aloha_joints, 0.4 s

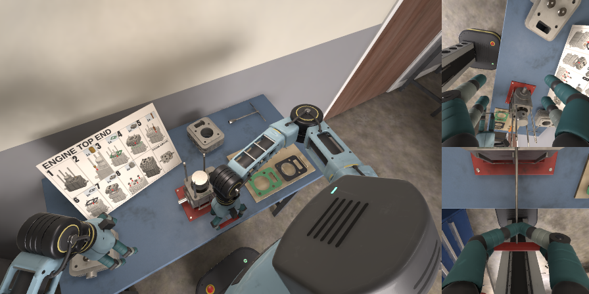R joints 80 27 -94 124 -94 86 13, 279 -21 150, -15 2 -99, -10 -99 -1, 0, tips 19 1 125, 19 9 128, -19 44 131, -19 -40 131. L joints 92 85 -78 128 -74 92 53, 363 274 282, 3 -20 -98, 99 14 0, 82, tips 19 49 131, 19 -49 131, -19 -49 131, -19 49 131. Torso joints 729. Base. Camera 135 154 923, 41 -35 -84, -58 -81 6
[1.603, 1.477, -1.358, 2.241, -1.291, 1.598, 0.930, 0.74, 0.019, 0.049, 0.131, 0.019, -0.049, 0.131, -0.019, -0.049, 0.131, -0.019, 0.049, 0.131, 1.400, 0.463, -1.636, 2.164, -1.633, 1.494, 0.234, 0.00, 0.019, 0.001, 0.125, 0.019, 0.009, 0.128, -0.019, 0.044, 0.131, -0.019, -0.040, 0.131, 0.729, 0.000, 0.000, 0.000]

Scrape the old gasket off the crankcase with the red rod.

[1.603, 1.474, -1.358, 2.239, -1.292, 1.599, 0.930, 0.74, 0.019, 0.050, 0.131, 0.019, -0.049, 0.131, -0.019, -0.049, 0.131, -0.019, 0.049, 0.131, 1.391, 0.469, -1.637, 2.150, -1.620, 1.493, 0.221, 0.00, 0.019, 0.028, 0.102, 0.019, -0.035, 0.084, -0.019, -0.024, 0.094, -0.019, 0.024, 0.093, 0.729, 0.000, 0.000, 0.000]
